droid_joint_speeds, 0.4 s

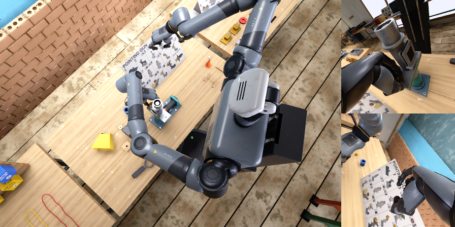R joints 40 121 -60 135 89 -23 17, 470 -370 334, 0 0 -100, 94 34 1, 16, tips 17 24 108, 26 68 109, 6 44 75, -13 40 66. L joints 73 8 -75 60 111 -91 -91, 449 -98 183, -7 15 -99, 92 39 0, 18, tips 16 -29 123, 25 -65 125, 6 -63 124, -13 -42 58. Torso joints 748. Base. Camera 229 252 1302, 8 -28 -96, -96 -28 0

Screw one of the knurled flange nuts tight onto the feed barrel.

[0.00, 0.00, 0.00, 0.00, -0.01, 0.00, 0.01, 0.84, 0.000, 0.000, 0.000, 0.000, 0.000, 0.000, 0.000, 0.000, 0.000, 0.000, 0.000, 0.000, -0.23, 0.68, 0.00, 0.91, -0.10, 1.02, 1.44, 0.76, 0.000, 0.010, 0.002, 0.000, -0.008, 0.001, 0.000, -0.009, 0.002, 0.000, -0.001, -0.001, 0.002, 0.000, 0.000, 0.000]
